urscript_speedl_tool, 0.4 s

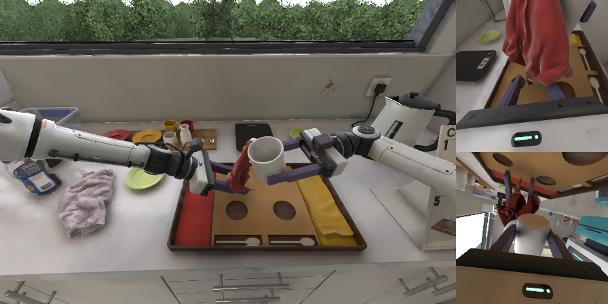R 93 302 319, -97 15 -21, 22 9 -97, 76. L 40 421 371, 82 54 19, 23 0 -97, 56. Base. Head -3 39. Camera 464, 0 63 78, 100 0 0

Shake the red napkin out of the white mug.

speedl(in_tool([0.000, 0.000, 0.000, 0.00, 0.00, 0.00]), a=5) # right
rq_move(125) # right
speedl(in_tool([0.000, -0.001, 0.000, 0.00, 0.00, 0.00]), a=5) # left
rq_move(223) # left
set_base([0.000, 0.000, 0.000])
set_head([0.00, 0.00])
